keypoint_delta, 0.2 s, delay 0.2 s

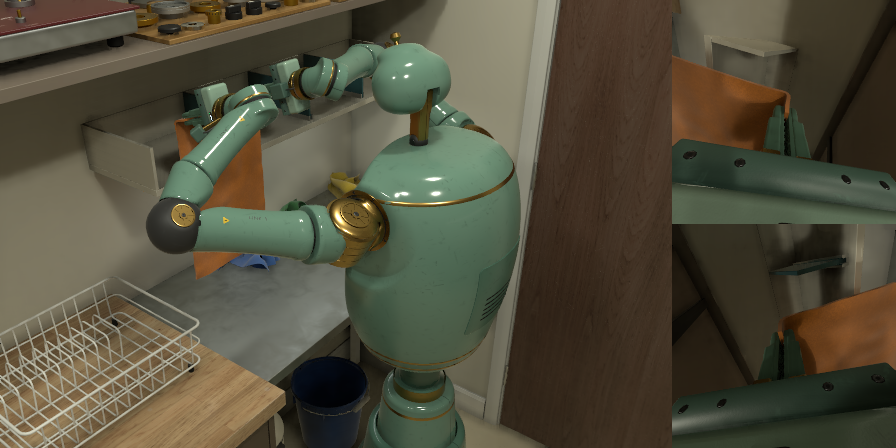R -178 466 1485, -77 31 56, 25 95 -18, 3. L -306 467 1322, -72 30 62, -23 -95 20, 3. Base. Camera 1919, 0 48 88, 100 1 0

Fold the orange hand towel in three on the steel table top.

R500501500502504499499495501 L500499500501506499499497501 B500500500
